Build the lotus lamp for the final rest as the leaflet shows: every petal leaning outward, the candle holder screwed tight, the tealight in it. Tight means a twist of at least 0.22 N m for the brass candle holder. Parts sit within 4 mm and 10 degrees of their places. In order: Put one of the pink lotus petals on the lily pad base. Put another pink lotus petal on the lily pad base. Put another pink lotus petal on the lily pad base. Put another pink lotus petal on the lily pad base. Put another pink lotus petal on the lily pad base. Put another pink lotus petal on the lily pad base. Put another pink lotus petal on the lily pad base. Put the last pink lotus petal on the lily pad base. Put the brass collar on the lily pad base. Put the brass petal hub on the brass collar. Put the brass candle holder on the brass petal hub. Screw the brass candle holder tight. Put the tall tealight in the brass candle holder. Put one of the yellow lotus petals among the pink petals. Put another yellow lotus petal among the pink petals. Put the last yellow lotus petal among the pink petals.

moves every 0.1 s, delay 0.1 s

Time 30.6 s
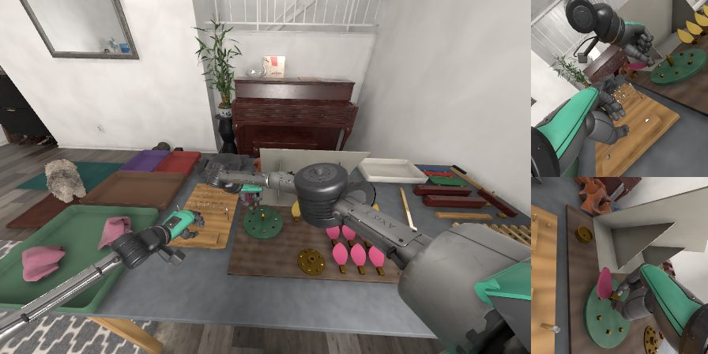C537 R490633376521597486566496575001t516536624i516559625m507545563r490543556l478542551e529559313 L445633349514591540468542415015t515469625i521438626m504438626r488438622l472435609e390582237

R499512502
R501506501
hold
hold
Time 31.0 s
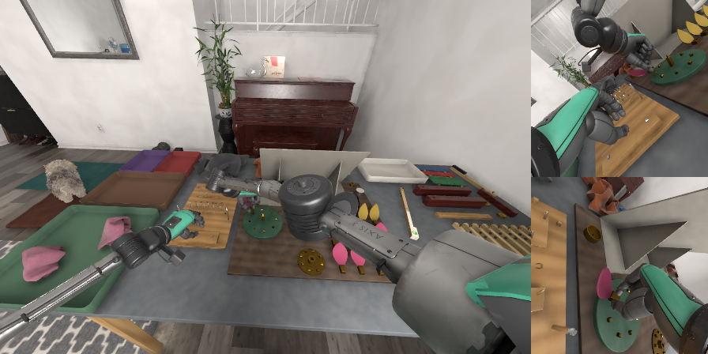C537 R489637378521597487566496575001t516536624i516559625m507545563r490543556l478542551e521563309 L445633349514591540468542415015t515469625i521438626m504438626r488438622l472435609e390582237

hold
R504503500501499501500
R507506499501498501500
R506505500500498501500
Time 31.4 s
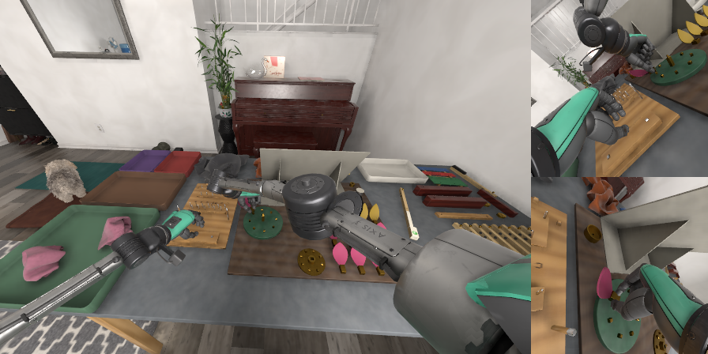C537 R490638378520597488565496576001t516536624i516559625m507545563r490543556l478542551e523563310 L445633349514591540468542415015t515469625i521438626m504438626r488438622l472435609e391582237

hold
hold
hold
R499499499
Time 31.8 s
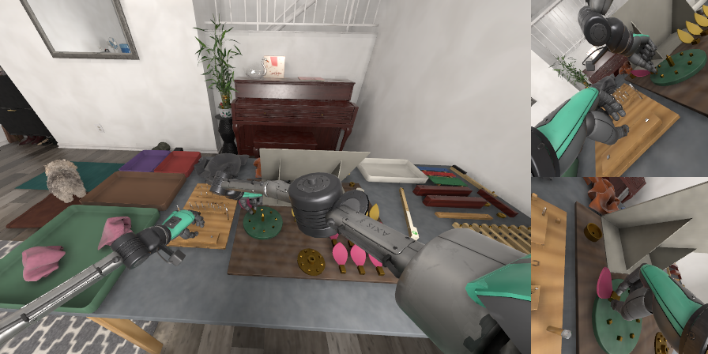C537 R491639378520597488564496577001t516536624i516559625m507545563r490543556l478542551e526563311 L445633349514591540468542415015t515469625i521438626m504438626r488438622l472435609e390582237

R499499498
hold
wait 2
R501500500
R501501501
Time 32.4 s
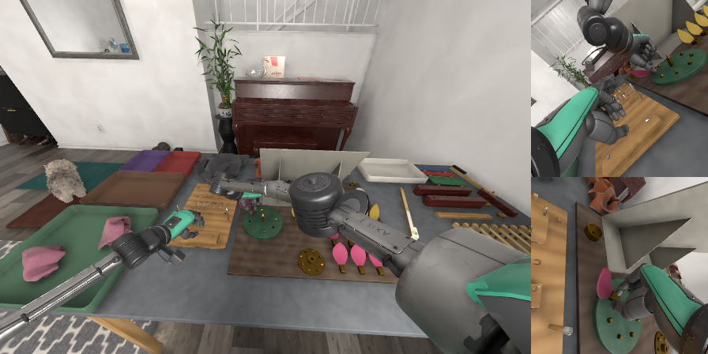C537 R491639377520597488564496577001t516536624i516559625m507545563r490543556l478542551e526563311 L445633349514591540468542415015t515469625i521438626m504438626r488438622l472435609e390582237

R501502501
R501502500
R501502500
hold
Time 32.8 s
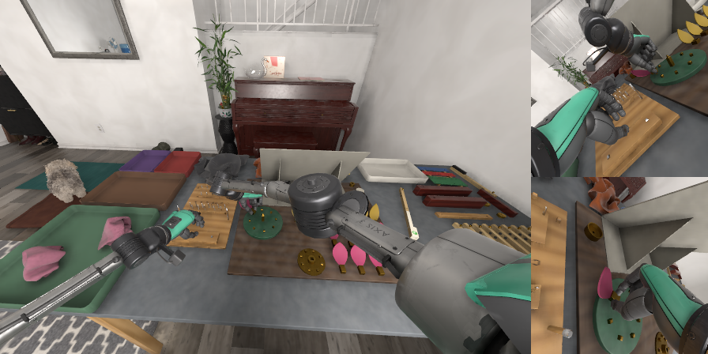C537 R491640378520597488564496577001t516536624i516559625m507545563r490543556l478542551e526564311 L445633349514591540468542415015t515469625i521438626m504438626r488438622l472435609e390582237

R500503501
hold
R501502500
hold
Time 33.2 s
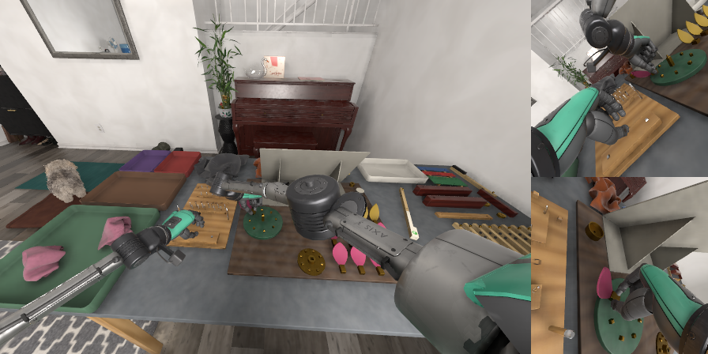C537 R491641378520597488564496577001t516536624i516559625m507545563r490543556l478542551e525564310 L445633349514591540468542415015t515469625i521438626m504438626r488438622l472435609e390582237

hold
R501501501
R501502501
R501503500
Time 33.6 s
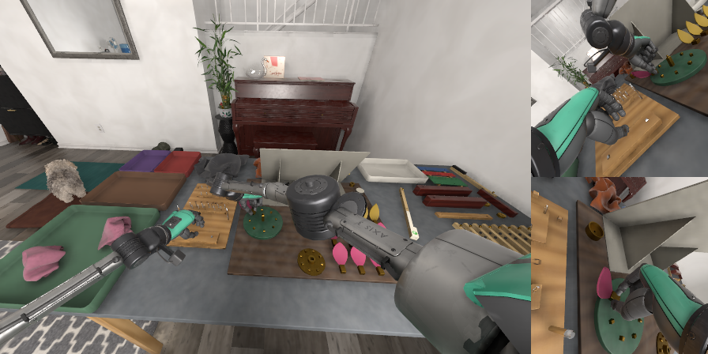C537 R491641378520597488564496577001t516535624i516558625m507545563r490543556l478542551e525564310 L445633349514591540468542415015t515469625i521438626m504438626r488438622l472435609e390582237

R501504500
hold
R501502500
R501503500
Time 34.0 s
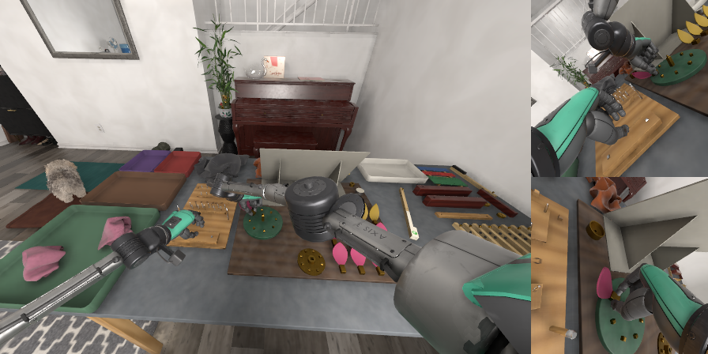C537 R491642378520597488564496577001t516535624i516558625m507545563r490543556l478542551e525565310 L445633349514591540468542415015t515469625i521438626m504438626r488438622l472435609e390582237

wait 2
R501501501
R501500501
R501499501
R501498501
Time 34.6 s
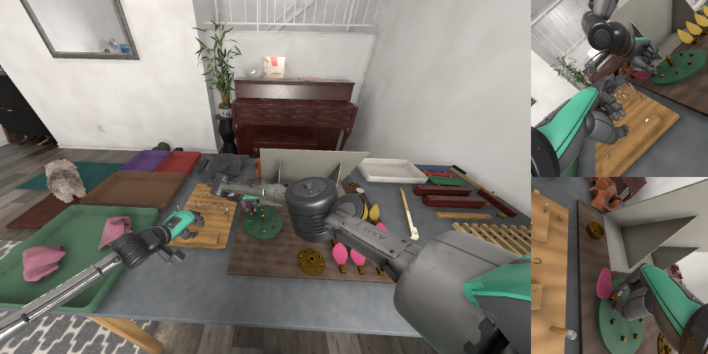C537 R491642378520597488564496577001t516535624i516558625m507545563r490543556l478542551e525565310 L445633349514591540468542415015t515469625i521438626m504438626r488438622l472435609e390582237

hold
R501498501
hold
hold
R502497501
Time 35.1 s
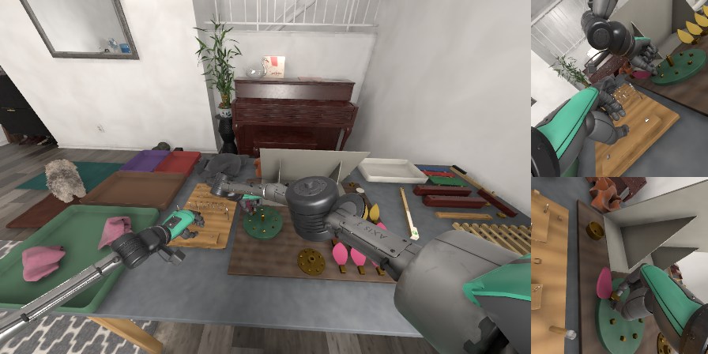C537 R491641378520597488564496577001t516535624i516558625m507545563r490543556l478542551e525565310 L445633349514591540468542415015t515469625i521438626m504438626r488438622l472435609e390582237

R502496500
hold
R501498501
hold
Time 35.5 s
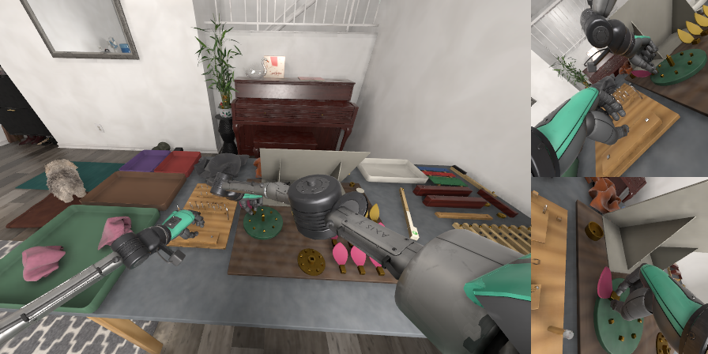C537 R491641378520597488564496577001t516535624i516558625m507545563r490543556l478542551e526564310 L445633349514591540468542415015t515469625i521438626m504438626r488438622l472435609e390582237

hold
R500497500
R500496500
R500495500
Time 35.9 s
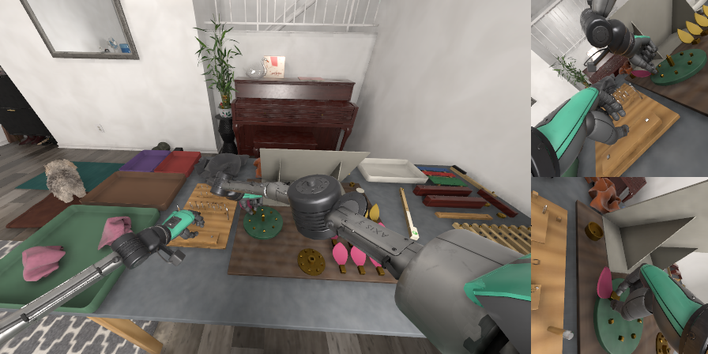C537 R491640378520597488564496577001t516535624i516558625m507545563r490543556l478542551e526564311 L445633349514591540468542415015t515469625i521438626m504438626r488438622l472435609e390582237

R500496500
R500497500
hold
hold
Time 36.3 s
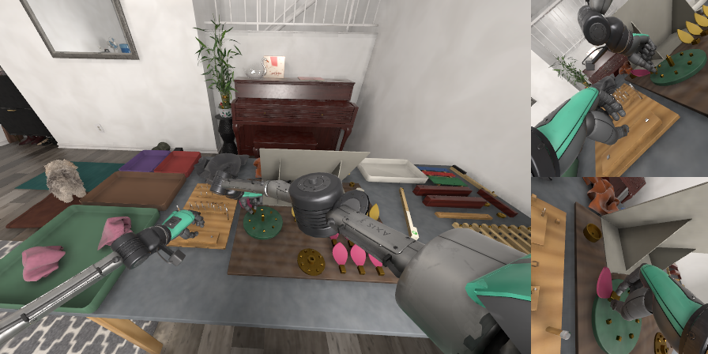C537 R491639378520597488564496577001t516536624i516559625m507545563r490543556l478542551e527563311 L445633349514591540468542415015t515469625i521438626m504438626r488438622l472435609e390582237

hold
R500501499
R500502499
R500503500
R500502500
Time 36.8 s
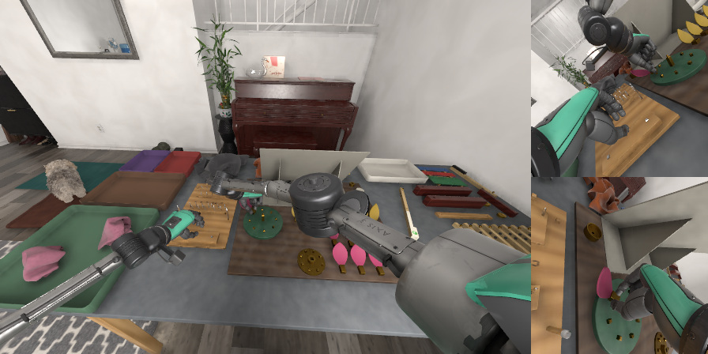C537 R491639378520597488564496577001t516536624i516559625m507545563r490543556l478542551e526564311 L445633349514591540468542415015t515469625i521438626m504438626r488438622l472435609e390582237

R500502500
R500503500
hold
hold
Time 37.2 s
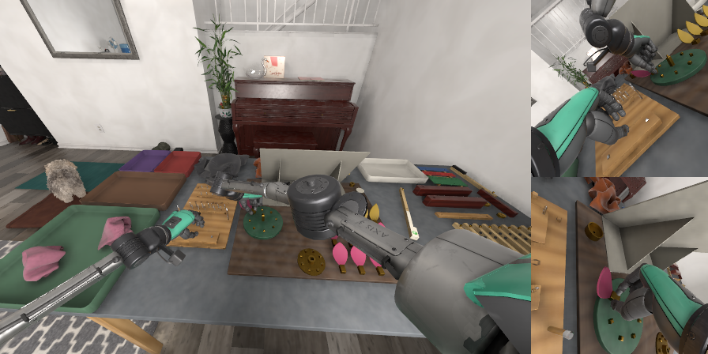C537 R491641378520597488564496577001t516536624i516559625m507545563r490543556l478542551e526564310 L445633349514591540468542415015t515469625i521438626m504438626r488438622l472435609e390582237

hold
R501501500
R501503499
R501504499
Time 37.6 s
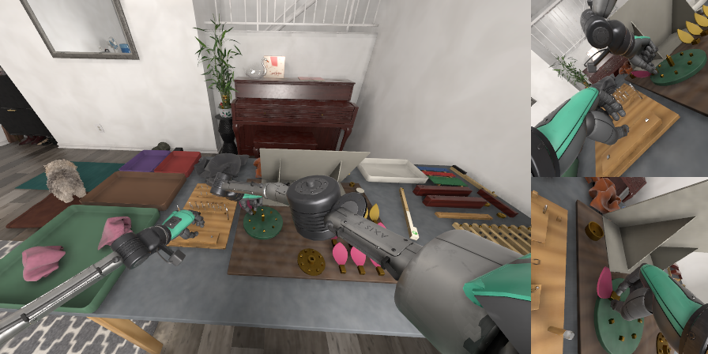C537 R491641378520597488564496577001t516535624i516558625m507545563r490543556l478542551e526564310 L445633349514591540468542415015t515469625i521438626m504438626r488438622l472435609e390582237

R501504500t504533484i507466481
R500504500
R500505499
R500506499
